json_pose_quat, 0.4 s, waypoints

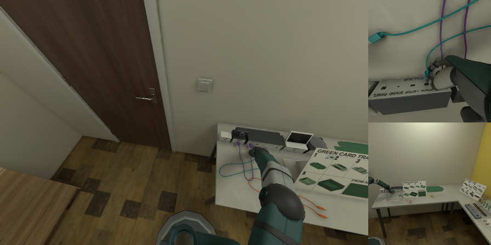R 376 705 57, 60 74 -31, -42 -5 -91, 0, tips 19 58 116, 26 77 126, 5 41 64. Base. Head 100 54. Camera -73 245 877, -10 58 -81, 98 17 0
{"arm": {"position": [0.376, 0.705, 0.057], "rotation": [0.575, -0.715, 0.381, -0.112], "gripper": 0.000, "thumb": [0.019, 0.058, 0.116], "index": [0.026, 0.077, 0.126], "middle": [0.005, 0.041, 0.064]}, "base": [0.000, 0.000, 0.000], "head": [1.745, 0.944]}

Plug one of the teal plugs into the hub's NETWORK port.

{"arm": {"position": [0.378, 0.717, 0.058], "rotation": [0.575, -0.713, 0.386, -0.110], "thumb": [0.023, 0.068, 0.110], "index": [0.024, 0.065, 0.124]}}
